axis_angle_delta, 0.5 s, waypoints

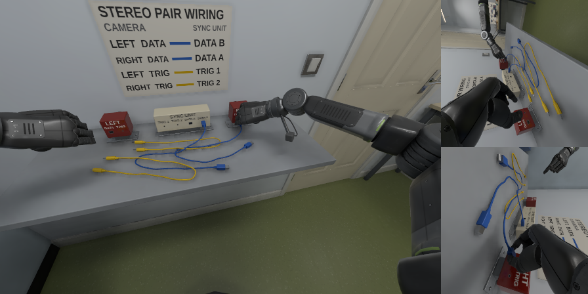R 642 -244 52, 75 8 -65, -6 100 5, 3, tips 15 35 124, 16 61 127, 7 44 63, -10 43 56, -22 42 50. L 513 234 133, 71 0 -70, -1 100 -1, 10, tips 15 -29 124, 15 -65 125, 6 -44 74, -10 -40 66, -22 -39 60. Base. Camera 129 -22 396, 73 -20 -65, -24 -97 3

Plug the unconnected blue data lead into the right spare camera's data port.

right position: -0.1 -0.1 -0.2; rotation: 0.36 0.01 0.93 3.4; gripper: 0.0; thumb: 0.2 0.9 -0.2; index: 0.1 -1.1 -0.3; middle: 0.0 0.0 0.1; ring: 0.0 0.0 0.0; little: 0.0 0.0 0.0
left position: 0.0 0.0 0.0; rotation: -0.95 -0.32 -0.01 0.1; gripper: 1.1; thumb: 0.0 0.0 0.0; index: -0.1 -0.1 0.1; middle: 0.0 0.0 0.0; ring: 0.0 0.0 0.0; little: 0.0 0.0 0.0
base: 0.0 0.0 0.0
